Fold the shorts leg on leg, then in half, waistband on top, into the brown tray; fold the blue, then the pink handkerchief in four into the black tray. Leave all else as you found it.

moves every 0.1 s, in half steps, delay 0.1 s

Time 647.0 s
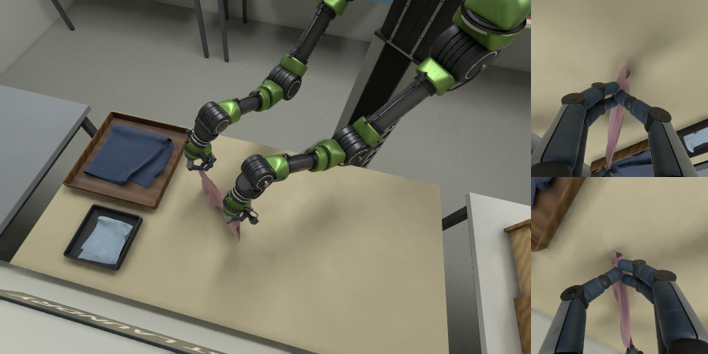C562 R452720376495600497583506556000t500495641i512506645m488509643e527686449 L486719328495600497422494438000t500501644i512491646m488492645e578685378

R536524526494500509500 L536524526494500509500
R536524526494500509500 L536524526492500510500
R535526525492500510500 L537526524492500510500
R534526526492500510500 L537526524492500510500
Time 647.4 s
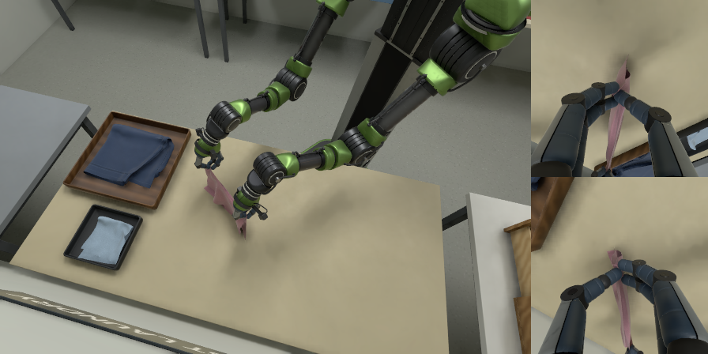C562 R457724380490599493582513556000t500495641i512506645m488509643e534693455 L491723332490599493422487439000t500501644i512491646m488492645e586693383

R534526526492500510500 L535526525492500510500
R534526526493500512500 L535526525492500510500
R534528526493500512500 L535526525492500510500
R535528525492500510500 L535526525492500510500
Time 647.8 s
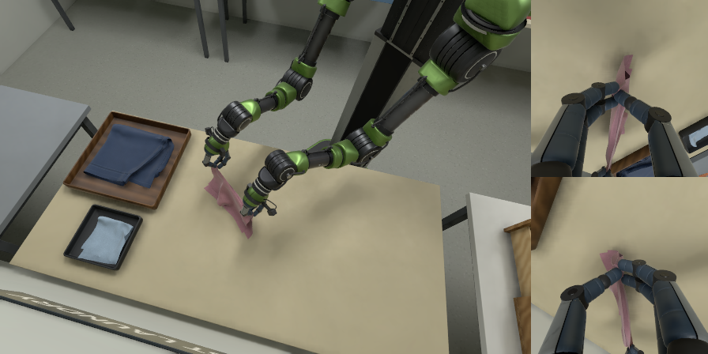C562 R462728384484598489581520555000t500495641i512506645m488509643e541700462 L496728336484598488423480439000t500501644i512491646m488492645e595699388

R534528526492500510500 L535528525492500510500
R533528524492500510500 L534528523493500512500
R533528524493500512500 L534528523493500512500
R533526524493500512500 L534526523492500510500
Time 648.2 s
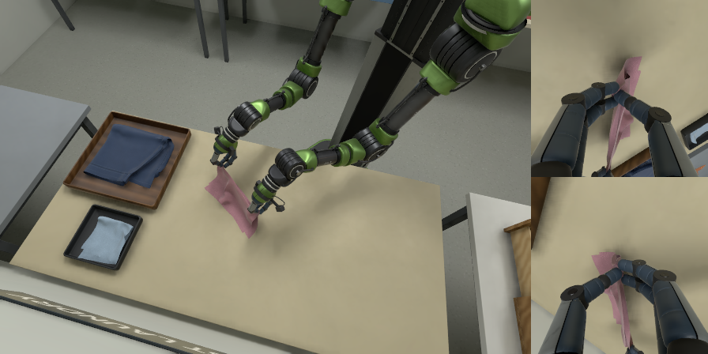C562 R468733387478596484580527554000t500495641i512506645m488509643e549705469 L502732340478596484424473440000t500501644i512491646m488492645e604704393

R534526526493500512500 L535526525492500510500
R534526526492500510500 L534526523492500510500
R534528526492500510500 L533526524492500510500
R533528524492500510500 L533528524492500510500
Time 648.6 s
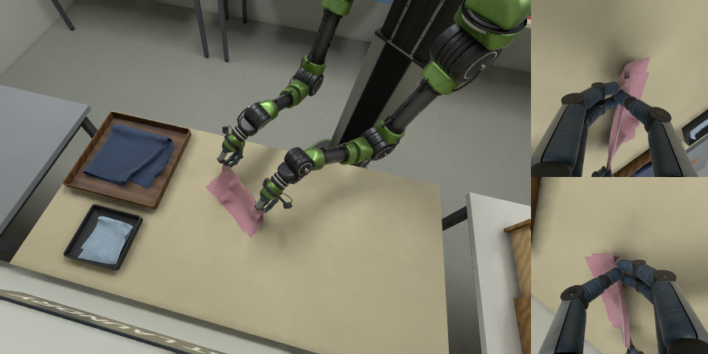C562 R473737391472594481578534553000t500495641i512506645m488509643e556708477 L507737343473594480426466442000t500501644i512491646m488492645e614708397

R533528524492500510500 L534528526492500510500
R533528524492500510500 L535528525492500510500
R533526524492500510500 L534526523492500510500
R529524522494500509500 L530522521494500509500
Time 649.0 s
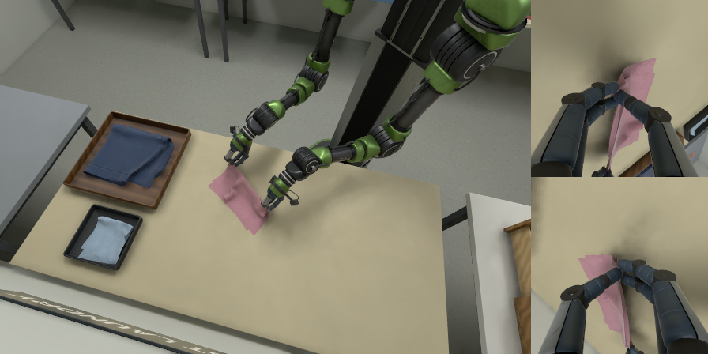C562 R478742395467591477576540551000t500495641i512506645m488509643e562710484 L512741347467591476428460443000t500501644i512491646m488492645e623710401

R527520518494500509500 L527520518496500508500
R519516514 L519514514496500508500
R515512512496500505500 L514512510
L509506506
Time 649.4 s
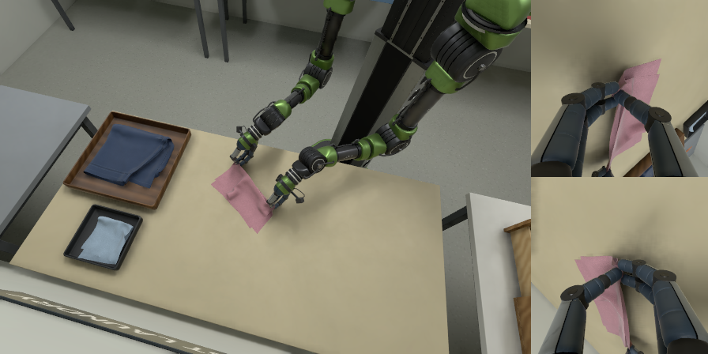C562 R482746398463589473574546550000t500495641i512506645m488509643e567711490 L516745350463589474430455444000t500501644i512491646m488492645e630711404

hold
hold
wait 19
R504498502t500515492i500485493m500490496 L504498502t500480487i500517492m500516492
R505496504t500502498i500497498m500499500 L507496503t500496495i500505496m500504497
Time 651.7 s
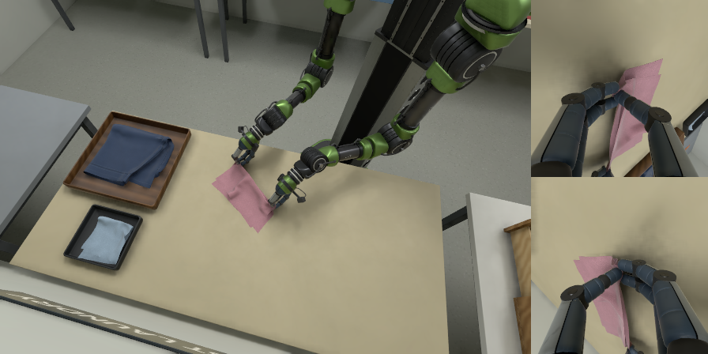C562 R483746398462588473573547549000t500495641i512506645m488509643e568711492 L517746351462588473431453445000t500501644i512491646m488492645e632711405

R509492506t500487503i500511501m500510503 L511492505t500516501i500491500m500490500
R511488509t500481504i500516502m500514503 L512488507t500519502i500486501m500485502
R514488510502500499500t500482504i500517502m500514503 L513488508t500523503i500485502m500484502
R514488510502500496500t500491502i500509501m500507501 L512488511502500499500t500512501i500492501m500491501
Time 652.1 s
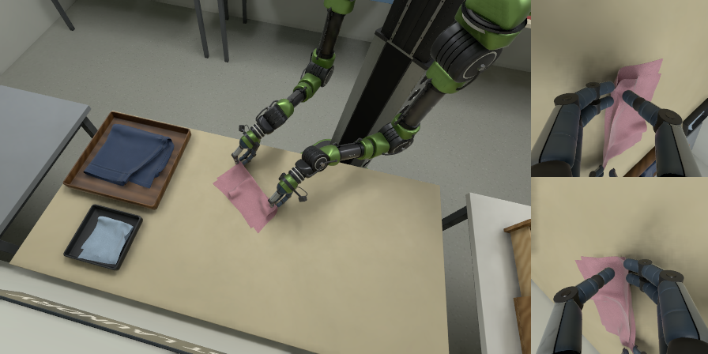C562 R484745399462588473573547549020t500481644i512517646m488518646e569711492 L518744351462588473431453445017t500516645i512482646m488482646e633711405

R514488507 L514488510502500496500m500497500
R514486507504500495500 L514486510506500494500
R513486508504500492500 L511486509504500492500
R512484507506500491500 L510484508506500491500
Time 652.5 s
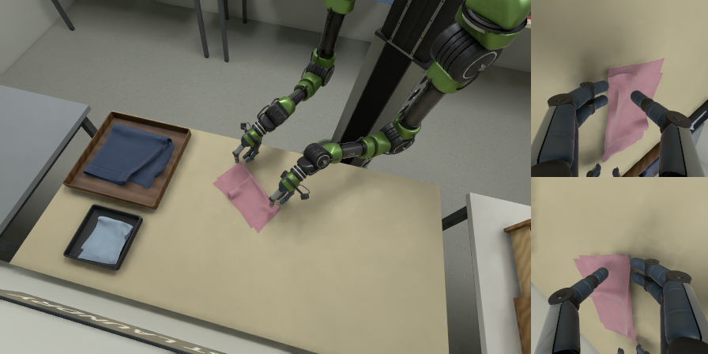C562 R486743401464590474574545550030t500476646i512523646m488523646e570711493 L520743353464590474430456444031t500525645i512477647m488477647e634711406

R509484506506500491500 L507484507506500491500
R505482504506500491500 L505482504508500490500
R504480502508500490500 L504480502508500490500
R501478502508500490500 L503478501508500490500
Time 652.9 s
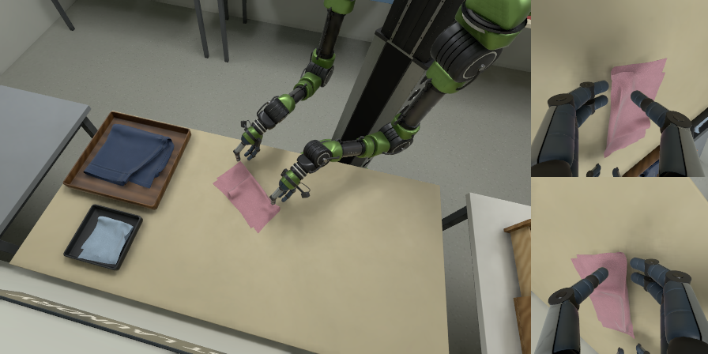C562 R487741401468592477576539552030t500476646i512523646m488523646e569711492 L521740354469592478428462443031t500525645i512477647m488477647e632711405

R500478500508500490500 L501478502506500491500
R500480500506500491500 L500480500506500491500
R499480498504500492500 L497480499504500492500
R496480498504500492500 L495480496504500492500
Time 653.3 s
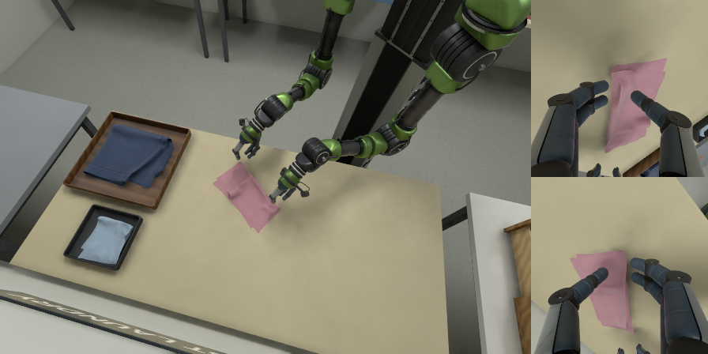C562 R487738401473595481578533553030t500476646i512523646m488523646e566711489 L521737354473595481426467441031t500525645i512477647m488477647e629711404

R492482496 L494482494
R491484494504500495500 L491484494504500495500
R491486494 L492486496
R494490494502500496500 L494490494502500496500
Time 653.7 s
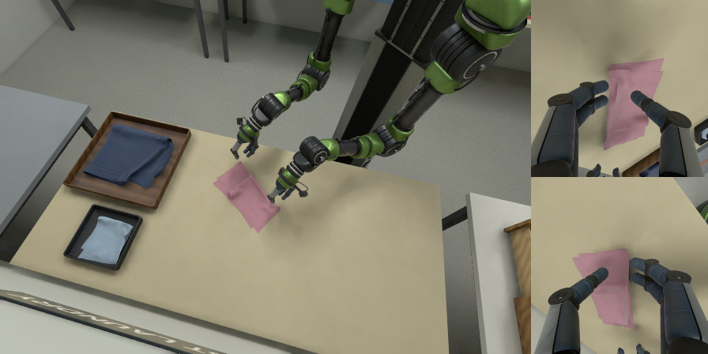C562 R486735401476596483579529554030t500476646i512523646m488523646e564710486 L520734353477596483425471441031t500525645i512477647m488477647e625710402

hold
R500496500 L499496498
R501496502
L501498502
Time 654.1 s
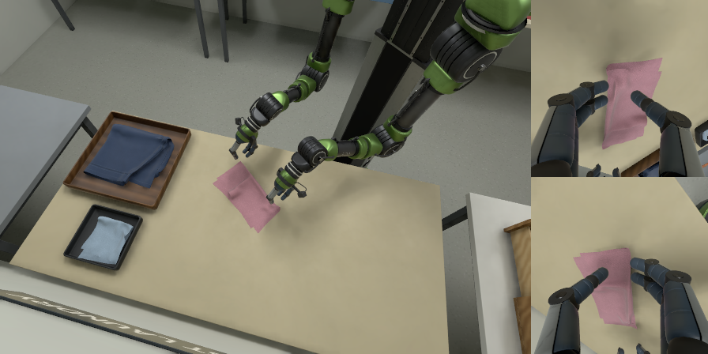C562 R485735400478596484580527554030t500476646i512523646m488523646e562710484 L520734352478596484425473440031t500525645i512477647m488477647e623710401

hold
hold
hold
L501498502
L499498503
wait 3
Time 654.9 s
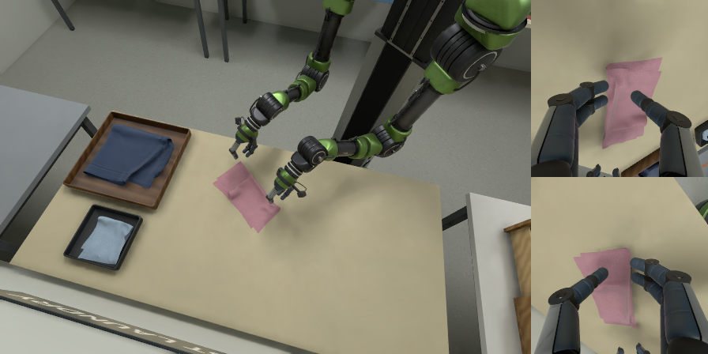C562 R485734400478596484580527554030t500476646i512523646m488523646e562710484 L519734352478596484425473440031t500525645i512477647m488477647e622710401

R499500498 L498500501
R494500494 L496500498
R488498489499500503500 L487498492499500503500
R481498482 L478498485
R471498471499500503500 L465498480498500504500
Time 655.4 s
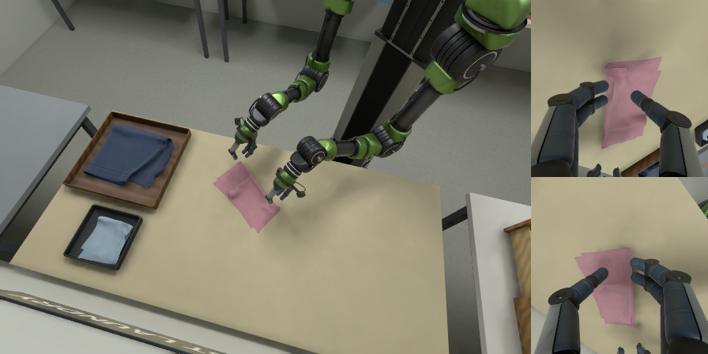C562 R484734399478596484580528554030t500476646i512523646m488523646e562710483 L518734352478596484425472440031t500525645i512477647m488477647e622710401

R463498462498500504500 L456498474
R455498458498500504500 L449500469497500502500
R453498454498500504500 L446498466495498503500
R454498456498500504500 L446498466
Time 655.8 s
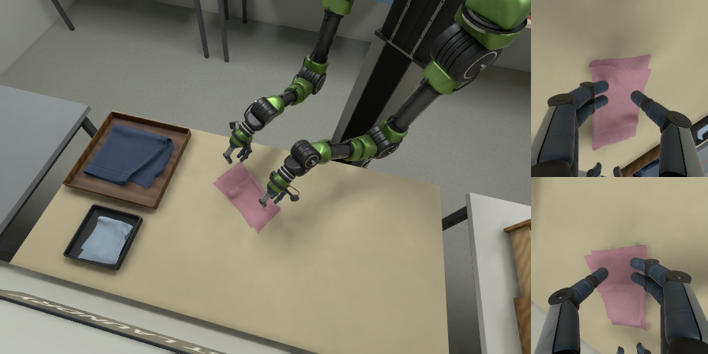C562 R479734394476596483579529554030t500476646i512523646m488523646e558709478 L512734348476596483425471441031t500525645i512477647m488477647e616708399

R454498456496498505500 L447498468496498505500
R456498459 L449496469
R460498462498500504500 L452498471498500504500
R465504465498500504500 L459504474497500502500
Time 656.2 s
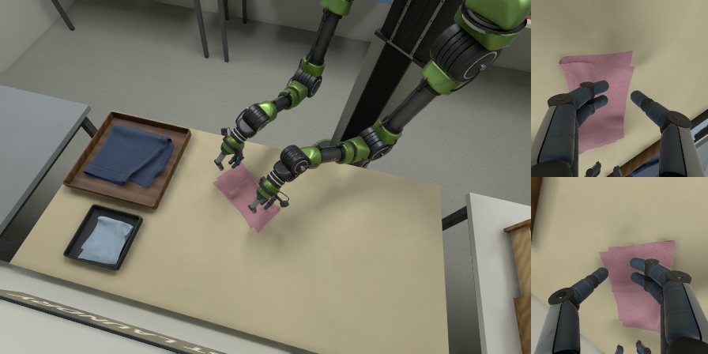C562 R471734386474595482578532554030t500476646i512523646m488523646e552706472 L503734342475595481426468440031t500525645i512477647m488477647e608706395

R470512469 L464512478497500502500
R475520476498500504500 L472522483
R481528482 L478530488
R487534487 L486536493
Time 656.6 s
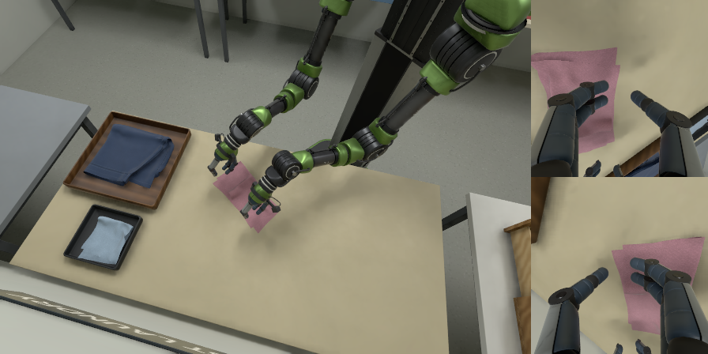C562 R465736381473594481578533554030t500476646i512523646m488523646e548704467 L496736338474594479426467441031t500525645i512477647m488477647e603704393

R493538493 L492540496499500503500
R498538497 L497542499
R500536500 L500538500
R501530502 L501532502
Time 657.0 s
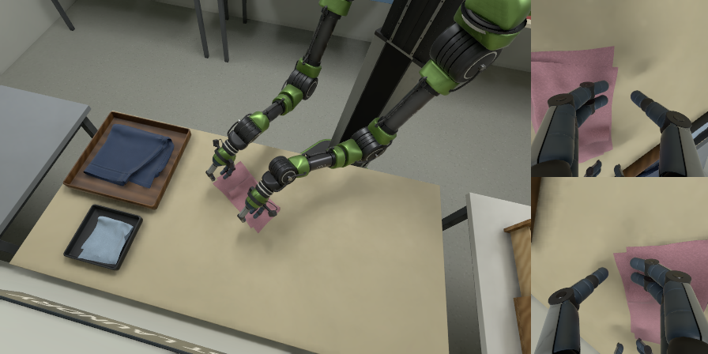C562 R463742379472594481577534553030t500476646i512523646m488523646e547703466 L494742337473594479427466441031t500525645i512477647m488477647e602703392

R501524502 L503524501
hold
L501506502
hold
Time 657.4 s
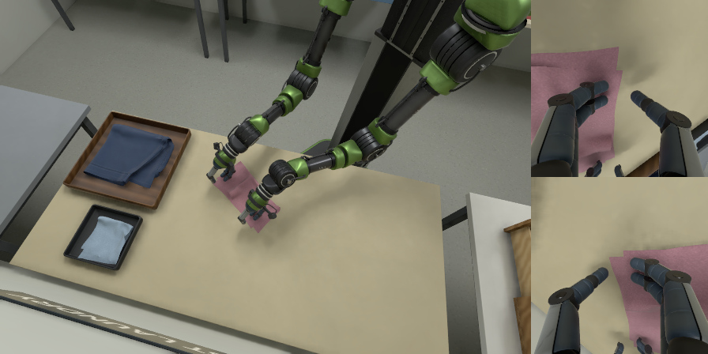C562 R463747379472594481577534553030t500476646i512523646m488523646e547703466 L494747337473594479427466441031t500525645i512477647m488477647e602703392

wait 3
R501500502 L503500501
hold
L503502501
hold
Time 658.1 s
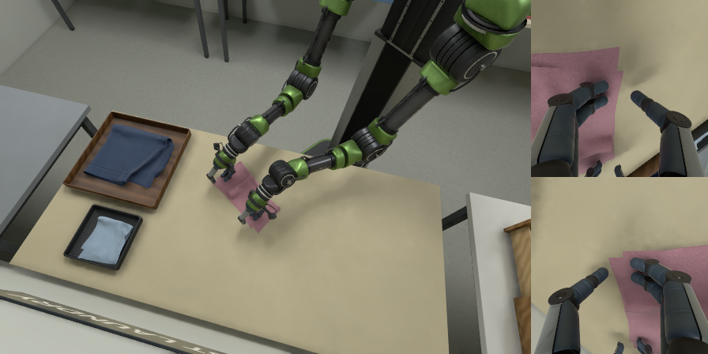C562 R463747379472594481577534553030t500476646i512523646m488523646e547703466 L494747337473594479427466441031t500525645i512477647m488477647e602703392

R503500501 L501502502
L501502502
hold
hold
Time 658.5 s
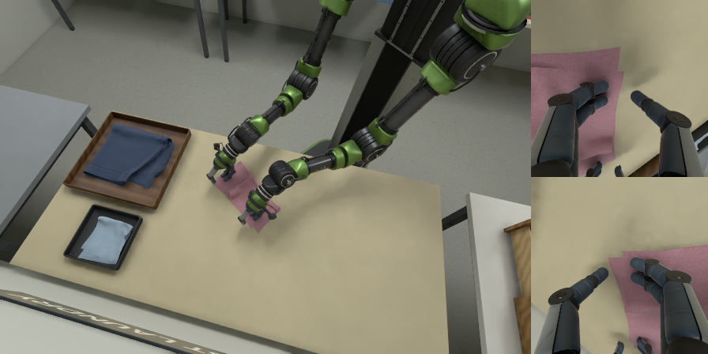C562 R463747379472594481577534553030t500476646i512523646m488523646e547703466 L494748337473594479427466441031t500525645i512477647m488477647e602703392

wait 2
R501500502 L503500501
hold
L501502502
R501500502 L500502500
R501502502 L500502500
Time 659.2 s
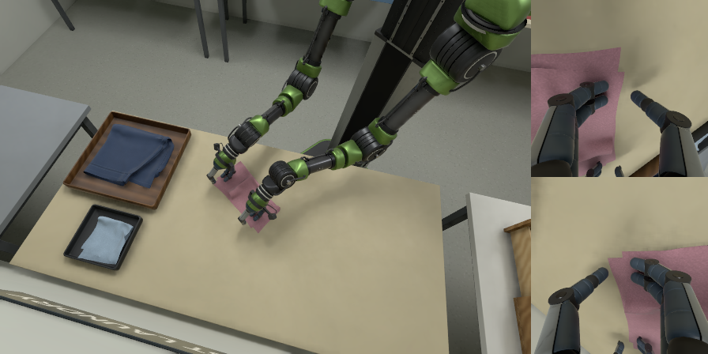C562 R463748379472594481577534553030t500476646i512523646m488523646e547703466 L494748337473594479427466441031t500525645i512477647m488477647e602703392

hold
R500500500 L503502501
R499500498 L503502498
R497500495 L507502496
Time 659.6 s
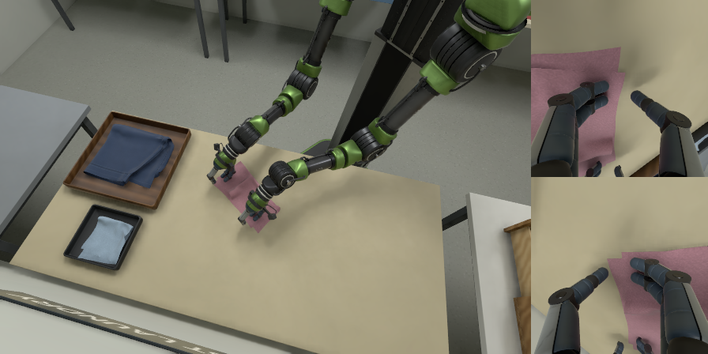C562 R463748379472594481577534553030t500476646i512523646m488523646e547703466 L494748337473594479427466441030t500525645i512477646m488477646e602703392

R496500493 L509502492
R496500491 L511500491
R496498491 L512500490
R496498491 L514500488
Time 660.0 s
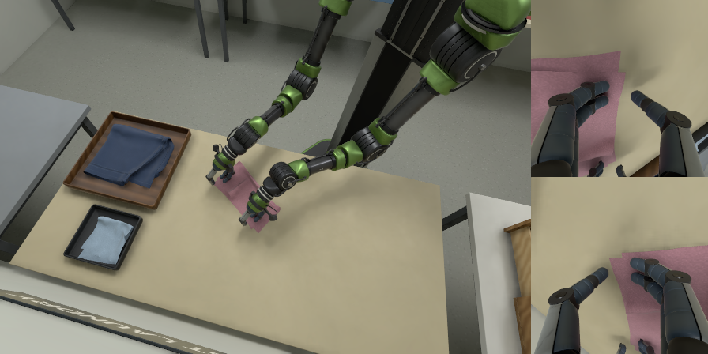C562 R462748378472594481577534553030t500476646i512523646m488523646e546703465 L495749336473594479427466441030t500525645i512478646m488478646e602703392

R494500492 L513502487i500498501m500499501
R494500492 L511502488
R494500492 L511500491
R493500490 L511502491
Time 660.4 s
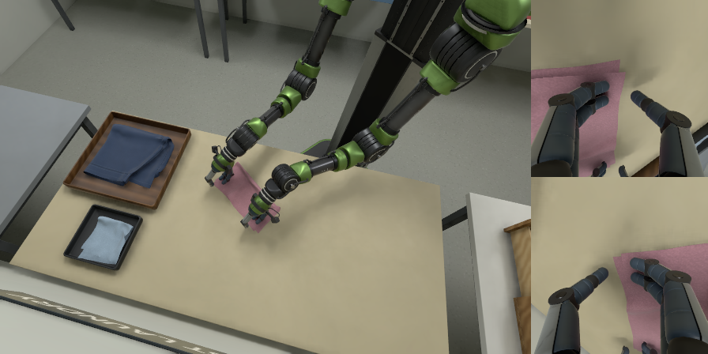C562 R461748376472594481577534553030t500476646i512523646m488523646e545702464 L497749334473594479427466441029t500525645i512478646m488478647e603704392

R493500490 L512502490
R493500490 L512502490i500497501
R494500492 L512502490m500498500
R496500493 L509502492
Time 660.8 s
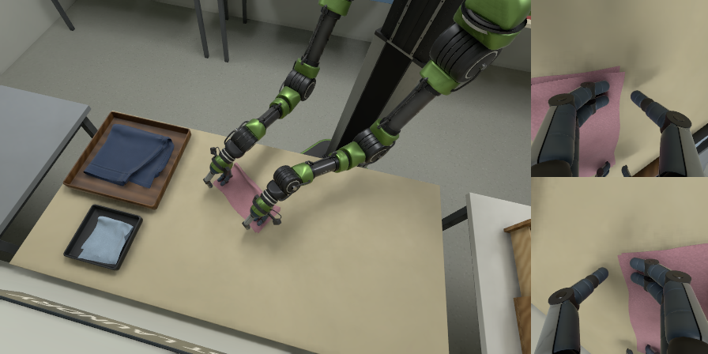C562 R460748374472594481577534553030t500476646i512523646m488523646e544701462 L498748332473594479427466441029t500525645i512478646m488478647e604704392

Ri500501501 L507502493m500497500
hold
Rm500501501 Lm500498501
R500502500 Li500496501m500498501
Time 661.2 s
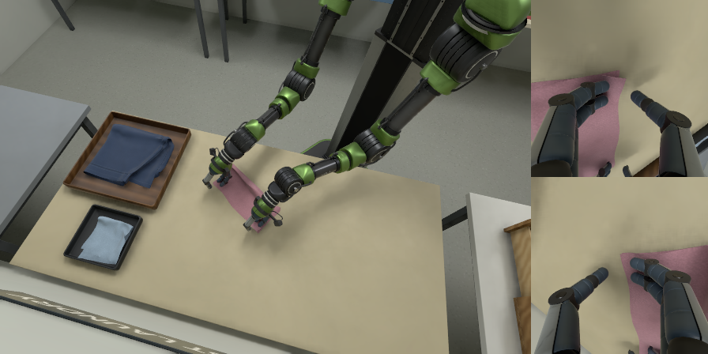C562 R460748374472594481577534553030t500476646i512523647m488523647e543700461 L499748331473594479427466441030t500525645i512478646m488477647e605704391

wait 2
R500496500t500505500i500496500m500496500 L503498501
R500492500i500495500m500495500 L503492501499500498500
R501486502503500498500t500506500i500495500m500495500 L500486507501500497500
R505480504506498494500t500502500i500498500m500498500 L498480516504500492500i500497501
R509478506510498486500t500507497i500495498m500495498 L493478529508500487500i500500501m500501500
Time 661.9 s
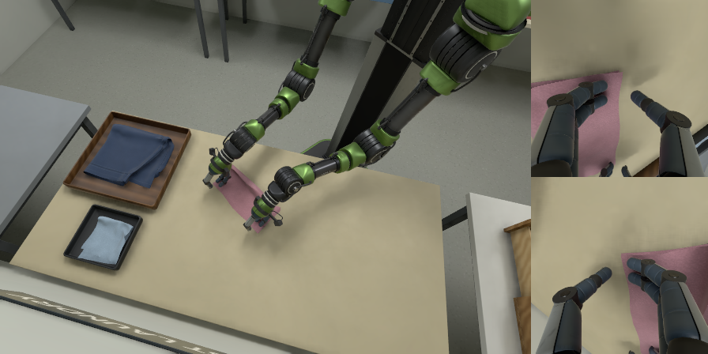C562 R460748373473594482578533554020t500481646i512518647m488518647e543700461 L499748331474594480427467441032t500525645i512475647m488476647e605704391

R511480509515498478500t500502500i500497500m500497500 L489480538514500481500i500502499
R511486509520498472500t500505499i500496499m500496499 L486486548518500476500i500503499
R512490511524496467500t500509497i500492498m500492498 L485492553521500474500
R514494510525496465500t500501500i500499500m500499500 L482496557522500471500
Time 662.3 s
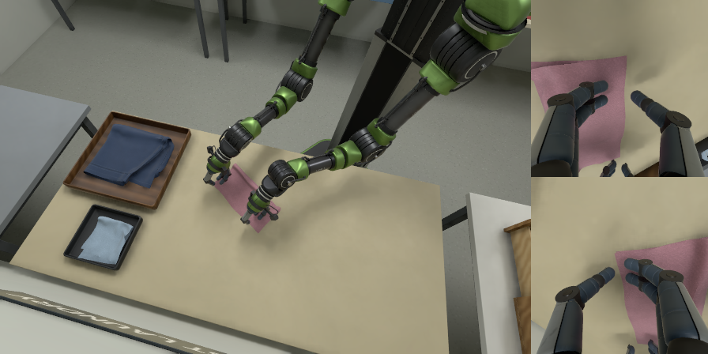C562 R461745375484598490580519557011t500486644i512514646m488514646e540698458 L497745338484598487424479439031t500525645i512476647m488476647e600702391

R515496512525496465500t500496502i500502501m500502501 L482498557522500471500
R514500510522498469500 L486502555520500472500
R512504511520498472500 L487504549520500475500
R510508508516498477500 L490508540516500480500
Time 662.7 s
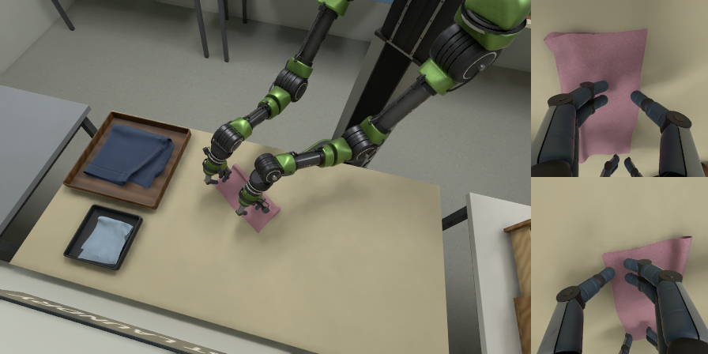C562 R464745377503600503580496559013t500485646i512514646m488514646e534691452 L495745347500600499422499437031t500525645i512477647m488476647e591697389

R509510506512498482500 L493510529512500485500
R506514506 L498514518
R505516504504500492500 L500516512504500495500
R504516502 L500516507
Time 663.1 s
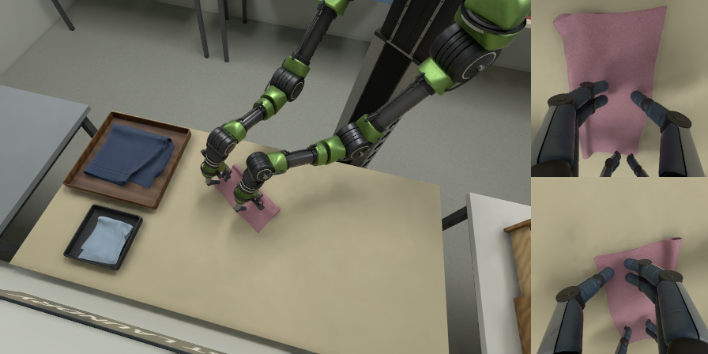C562 R465747378512599510579484559014t500484646i512515646m488515646e529687448 L494748352508600505423509437031t500525645i512477647m488476647e585694389

R503512501 L501514504
R503508501 L501510502
hold
hold
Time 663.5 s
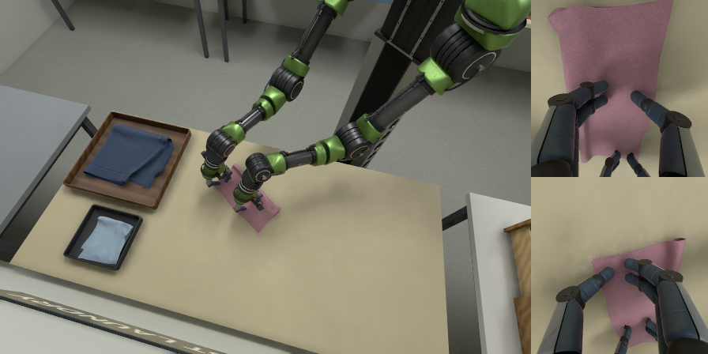C562 R465749378514599510579483559013t500484646i512515646m488515646e529686447 L493750352508600505423510438030t500524645i512477647m488476647e584693389

Lt500500501
hold
Rt500499500
R502502503499500503500t500490499i500509500m500508500 L504502502t500510501i500492500m500492500
R505502504498500504500t500479499i500517500m500517500 L505502504t500521500i500483500m500484500
R508500504494500506500t500468498i500524500m500524500 L509502506498500501500t500533499i500476500m500477500
R509500506494500506500t500460497i500526500m500527500 L509502506t500535497i500480500m500480499
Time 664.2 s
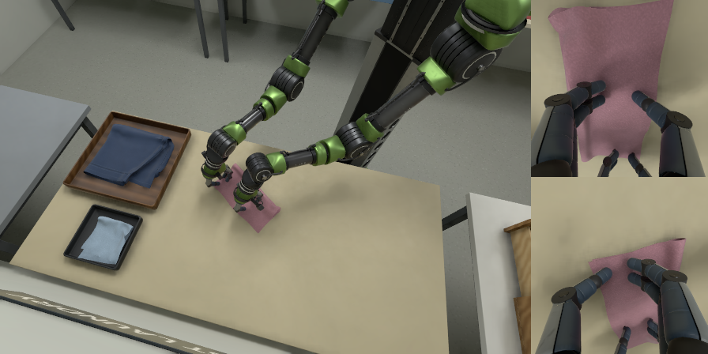C562 R465750378513599510579484559027t500478644i512522646m488522646e529686448 L494749352508600505423510437042t500529646i512470647m488470647e585693389

R509502506494500506500t500457495i500526500m500526500 L509502506499500503500t500529496
R509502506496500505500t500465494 L508500504t500518496
R509502506498500504500t500478495 L508498504499500503500t500503500
R510498508498500504500t500491498 L509498506t500490503i500502500m500503500
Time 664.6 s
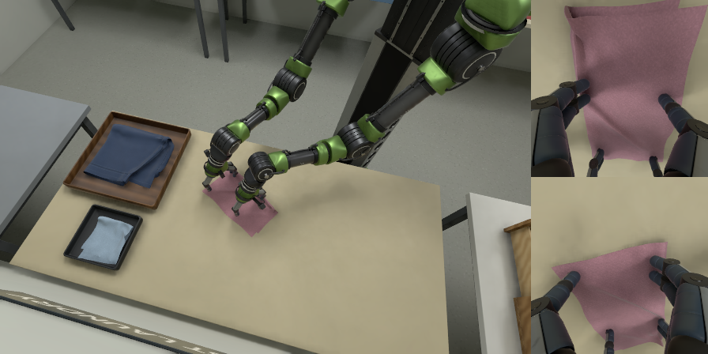C562 R466750379509599507579489560104t500431641i512552647m488552647e532690451 L495750353507600505422508437098t500566642i512451647m488451647e587695390

R510498508498500504500t500509505 L510500508498500501500t500480504i500508500m500509500
R510500508498500504500t500519507 L510500508498500501500t500490502i500499500m500499500
R509502506498500504500t500518506 L510504508498500501500t500497501i500500499m500501500
R509504506t500513504i500495500m500496500 L509504506t500498500i500495500m500494500
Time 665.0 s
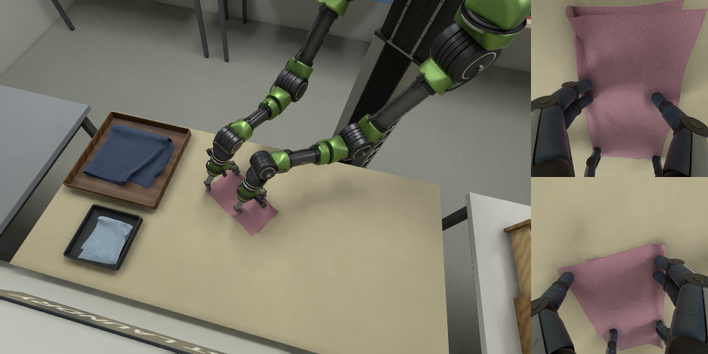C562 R468750380507600505580491560108t500431642i512555647m488555647e534692453 L496749354506600504422507437081t500553645i512454647m488455646e588696391

R510506508498500501500t500516503i500489501m500489501 L509504506i500497500
R510504508t500518502i500487500m500487500 L509502506500500500500t500495500
R511504509500500500500t500514501i500492500m500491500 L510500508
R511504509t500509500i500495500m500495500 L510500508500500500500t500496500
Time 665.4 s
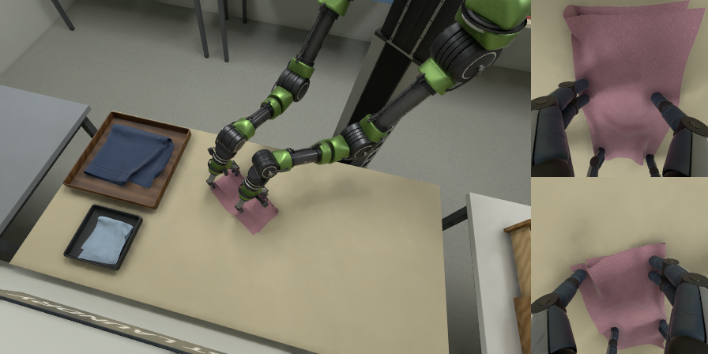C562 R468750380505600504580494560084t500446646i512546647m488546647e536694455 L497750355505600503422506437086t500554645i512450647m488450647e590697391

R511504509500500500500t500506499i500496499m500496499 L510502508t500496500
R511502509t500504499 L509502506
R510502508i500497500m500497500 L509500506500500500500
R510502508t500503500i500498500m500498500 L509500506t500498501
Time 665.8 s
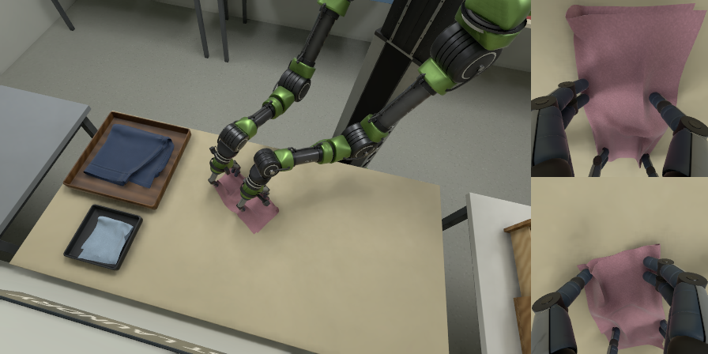C562 R470750381504600503580495560070t500453645i512540646m488540646e538696456 L498750356504600503422505437084t500551645i512450647m488450647e591698392

R509500506500500500500i500498500m500498500
R510502508
R510502508 L504502502
R510500508
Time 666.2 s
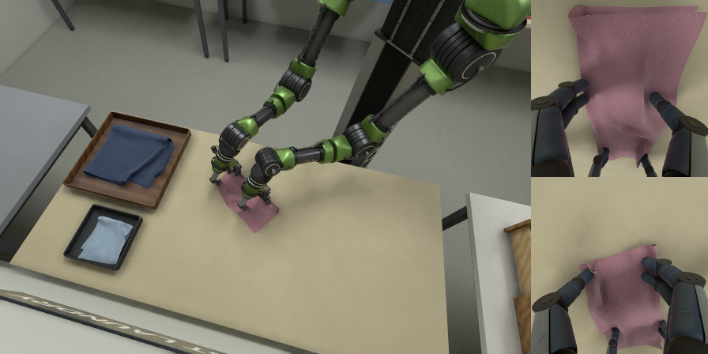C562 R471750382504600503580495560067t500454645i512538646m488538646e539697457 L499750356504600503422505437084t500551646i512450647m488450647e592699393

R509500506 Lt500498500
R509502506501500502500
R509502506
R509500506 Lt500498500
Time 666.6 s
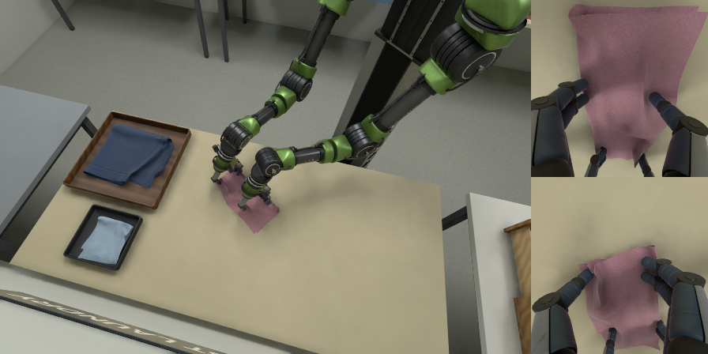C562 R472750383503600503580496560067t500454645i512538646m488538646e540698458 L499750356504600502422505437084t500551646i512450647m488450647e593699393

R509500506t500501500
R507502507 L503500501t500499500
hold
L503502501
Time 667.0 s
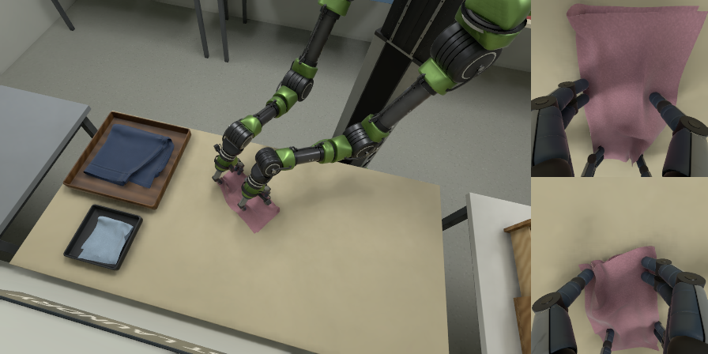C562 R473750384503600503580496560067t500454645i512538646m488538646e541698459 L499750356504600502422505437085t500551645i512450647m488450647e593699393

R504500502
hold
hold
Lt500499501
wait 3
R500500500501500497500
R500498500503500493500 Lt500499500
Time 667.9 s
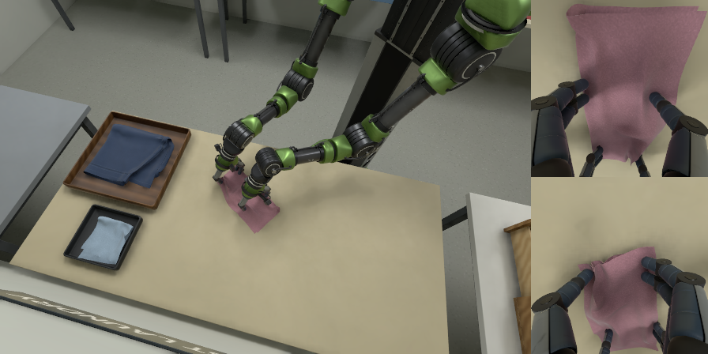C562 R474750384503600503580496560067t500454645i512538646m488538646e541699460 L499750356504600502422505437085t500551646i512450647m488450647e593699393

R500498500504500492500
R499498498506498491500
R497498499508498490500
R496500498508500490500 Lt500499500
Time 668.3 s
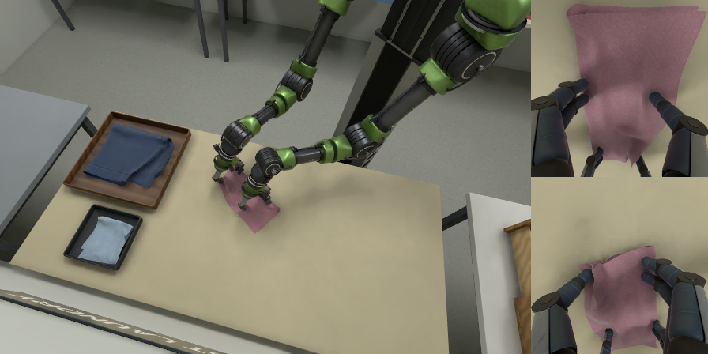C562 R473750384506600504580493560067t500454645i512538646m488538646e540697458 L499750356504600502422505437085t500551646i512450647m488450647e593699393

R495500496
R492502496504500495500i500507500m500506500
R489504495502500496500t500490500i500515500m500515500
R487504494t500483500i500517500m500517500 Lt500499500
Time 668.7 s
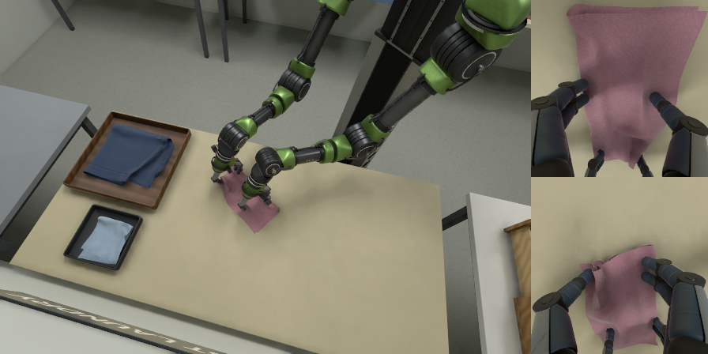C562 R473749384509599508579488560065t500457645i512539646m488539646e537695456 L499750356504600502422505437085t500552646i512450647m488450647e593699393

R486502493t500480500m500512500
R486504493t500482499
R486504493t500486498
R486504493 Lt500498500
